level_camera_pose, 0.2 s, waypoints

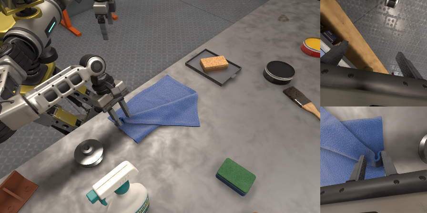R -132 595 447, 33 91 -25, -59 -1 -81, 35. L -218 474 819, 0 100 0, 0 0 100, 110. Camera 633, 0 77 64, 100 1 0
R467649362533591475441499419035 L446619455500600500500500600110

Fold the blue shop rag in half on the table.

R472641362533590472437499423035
